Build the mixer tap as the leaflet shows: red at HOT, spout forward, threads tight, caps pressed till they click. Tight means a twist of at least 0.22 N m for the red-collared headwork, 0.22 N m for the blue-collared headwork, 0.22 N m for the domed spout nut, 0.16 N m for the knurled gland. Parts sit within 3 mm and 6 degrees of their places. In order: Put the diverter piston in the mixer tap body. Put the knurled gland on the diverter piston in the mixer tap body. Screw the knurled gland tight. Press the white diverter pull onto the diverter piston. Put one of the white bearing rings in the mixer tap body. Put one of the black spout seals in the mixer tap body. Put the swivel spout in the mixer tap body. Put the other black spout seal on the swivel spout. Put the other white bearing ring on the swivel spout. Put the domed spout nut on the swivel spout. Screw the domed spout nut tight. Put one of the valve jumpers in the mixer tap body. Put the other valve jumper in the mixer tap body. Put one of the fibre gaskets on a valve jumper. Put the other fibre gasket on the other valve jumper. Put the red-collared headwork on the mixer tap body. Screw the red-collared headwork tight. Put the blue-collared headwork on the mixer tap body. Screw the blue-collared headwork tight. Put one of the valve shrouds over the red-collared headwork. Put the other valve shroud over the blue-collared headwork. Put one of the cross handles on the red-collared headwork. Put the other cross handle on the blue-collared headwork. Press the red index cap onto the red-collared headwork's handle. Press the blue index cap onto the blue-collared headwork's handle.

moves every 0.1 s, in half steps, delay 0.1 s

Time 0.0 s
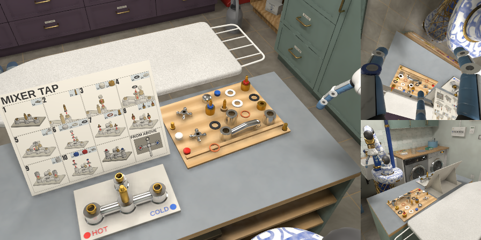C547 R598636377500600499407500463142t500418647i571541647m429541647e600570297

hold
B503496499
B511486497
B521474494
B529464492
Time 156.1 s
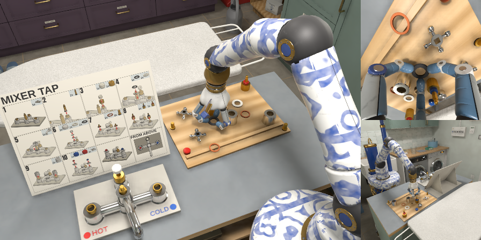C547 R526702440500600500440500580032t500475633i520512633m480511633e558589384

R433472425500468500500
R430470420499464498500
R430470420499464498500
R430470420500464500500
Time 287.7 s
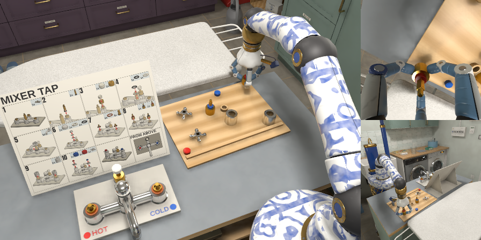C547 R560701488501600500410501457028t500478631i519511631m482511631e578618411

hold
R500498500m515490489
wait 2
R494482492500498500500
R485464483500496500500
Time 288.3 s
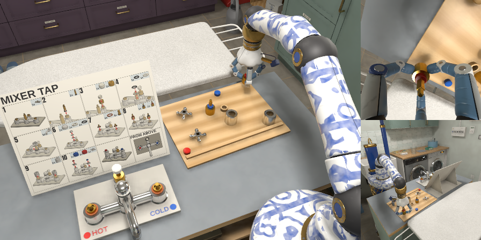C547 R560700488501600500410501457028t500478632i519510632m482511631e578618411

R468450466500494500500
R453450450500492500500e479436464
R440452435500488500500
R434458427499486498500
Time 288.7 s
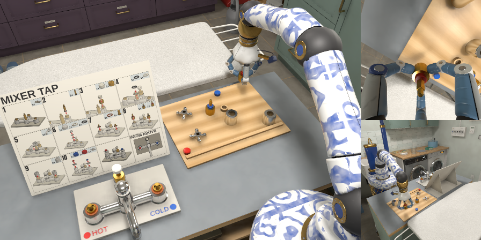C547 R554692481501600500411501454028t500478632i519510632m482511631e576608406

R430464425497486500500
R429470423497486500500
R428474421498486501500
R428476421500486500500
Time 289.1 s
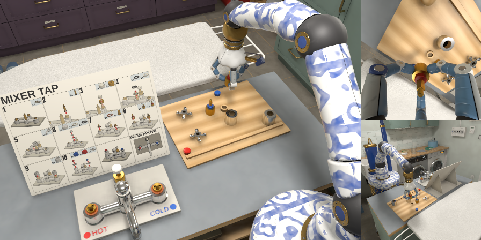C547 R540684466501600500417501445028t500478632i519510632m482511631e571595396

R427478420500486500500
R425480421497486500500
R427482420497486500500
R428486421498484501500
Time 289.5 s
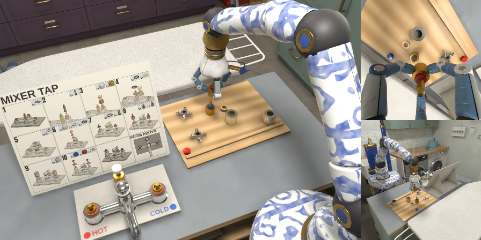C547 R524680450501600501423501437028t500478632i519510632m482511631e566588386

R427486420498484501500
R428488421500486500500
R425490421500486500500
R427490420497486500500
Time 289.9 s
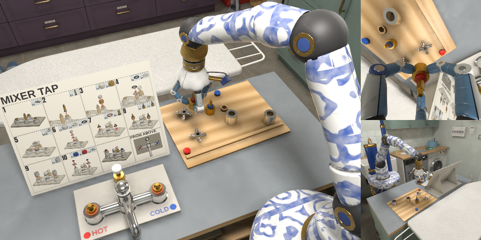C547 R509677433501600501430501429028t500478632i519510632m482511631e561584379

R428492421497486500500
R425494421500486500500
R426496418500486500500
R426496418498484501500
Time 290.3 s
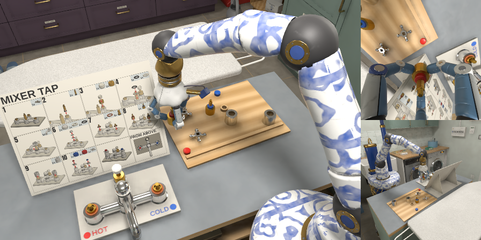C547 R493676417501600501437501422028t500478632i519510632m482511631e555584374

R427498420498484501500
R425500421498486501500
R425502421500486500500
R428504421501486502500m515489490
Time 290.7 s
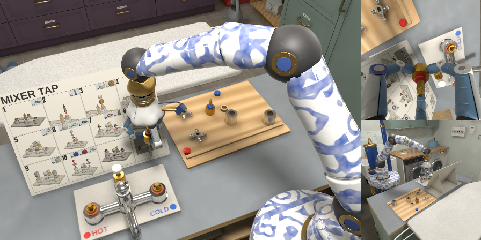C547 R477675400501600500446501416028t500478632i519510632m482511631e547586370

R427506420500486503500
R426510418498486501500
R427514420500486500500
R428518421501486502500
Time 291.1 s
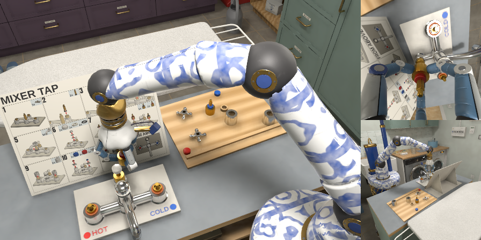C547 R461677383501600500455501411028t500478632i519510632m482511632e536592365

R429524423500486503500
R433532428498486501500
R446542443500488500500
R462548458501492502500
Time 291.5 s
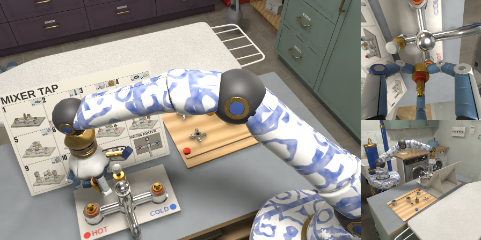C547 R446682368501600500465501406028t500478632i519510632m482511632e524602360

R482544479
R495534494
R500520500
hold
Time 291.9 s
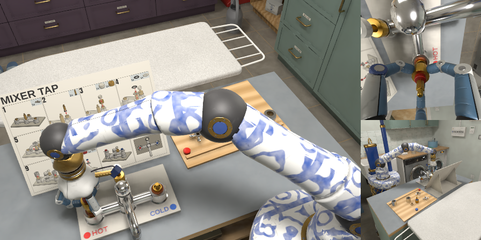C547 R441691362501600501468501405028t500478632i519510632m482511632e519608357

hold
hold
hold
Ri483493489m515488489
hold
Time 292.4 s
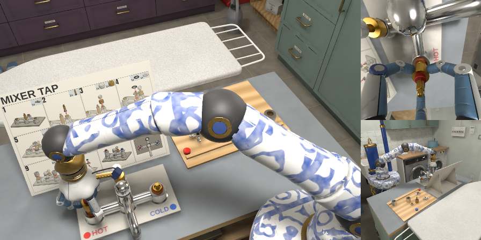C547 R441692362501600501468501405028t500478632i519510632m482511632e519609357

hold
R500502500500498500500
R503506500
R503508500
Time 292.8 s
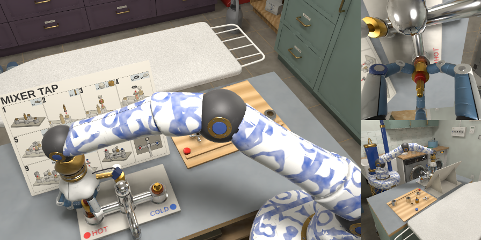C547 R441693362501600501469501405028t500477632i519510632m481510632e519609357

R500506500500498500500
R500506500500492500500
R499504498500488500500
R497502500500504500500
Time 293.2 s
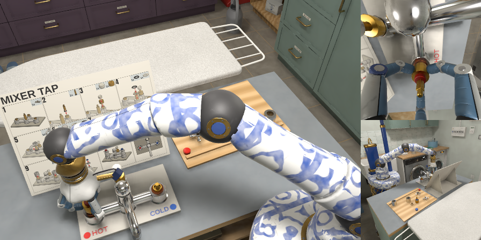C547 R441695362501600501472501404028t500477632i519510632m481510632e519609358

R497500500500520500500
R500500500500506500500
R502500499500486500500
R503500500500496500500
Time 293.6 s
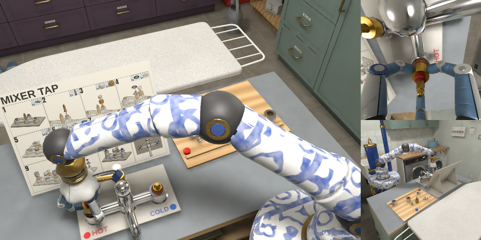C547 R441695362501600501469501405028t500477632i519510632m481510632e518610357

R502498503500516500500
R500498503500504500500
R500498503500484500500
R498498501500496500500
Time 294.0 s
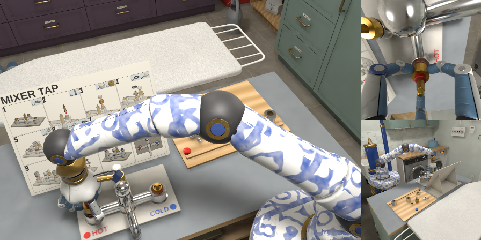C547 R441695362501600501470501405028t500478632i519511632m481510632e518610357

R497498500500516500500
R498500501500512500500
R500500500500496500500
R500500500500492500500
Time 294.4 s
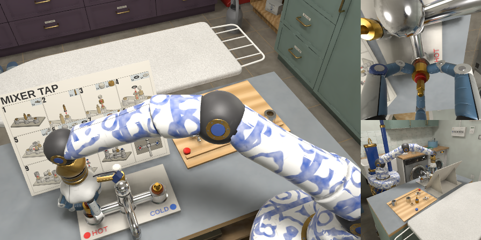C547 R441695362501600501466501406028t500477632i519510632m482510632e518610357

hold
hold
R501500502500514500500t500512492m516490488
R501500502500532500500
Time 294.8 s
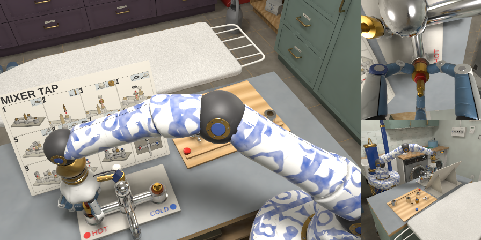C547 R441695362501600501468501405028t500477632i519510632m481510632e518610357

R500500500500554500500
R500500500500570500500
R500500500500586500500
R500500500500596500500
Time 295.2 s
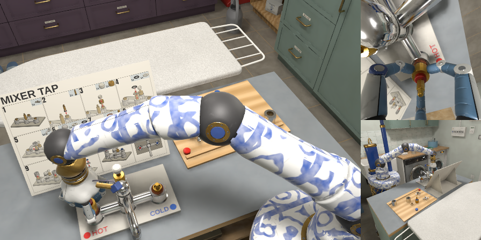C547 R441695362500600501432501427028t500478632i519510632m482510632e518609356

R501500502500600500500
R500500500500602500500
R500500500500602500500
R500500500500602500500
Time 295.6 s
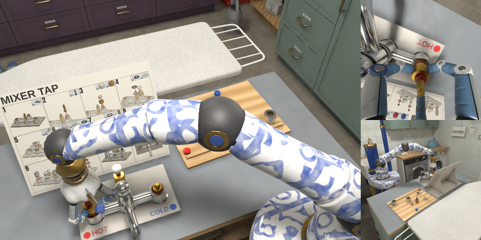C547 R441695362500600501400500490028t500478632i519510632m482510632e518608352

R500500500500602500500
R500500500500602500500
R500500500500602500500
R500500500500602500500
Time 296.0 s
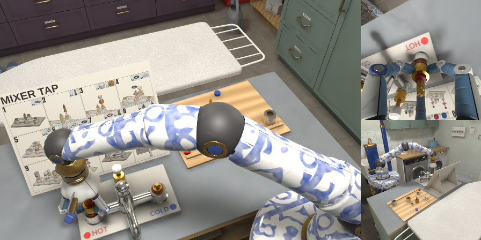C547 R441695362501600500420500560028t500478632i519510632m482510632e517608348

R500500500500602500500
R500500500500602500500
R500500500500600500500
R500500500500602500500e494504472
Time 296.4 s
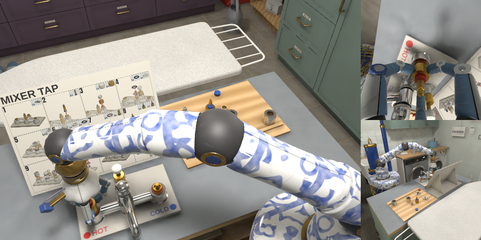C547 R441695362501600500481500598028t500478632i519510632m482510632e516608344

R499500498500602500500
R499500498500602500500
R500500500500602500500
R500500500500602500500
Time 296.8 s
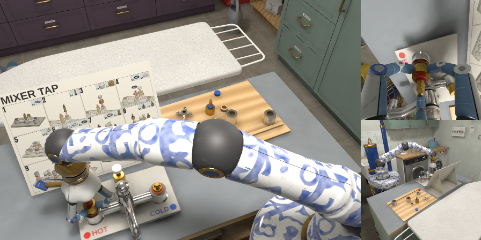C547 R441695362500600500553500585028t500478632i519510632m482510632e515609339

R500500500502602499500
R500500500500596500500
R499500498500560500500
R500500500500522500500
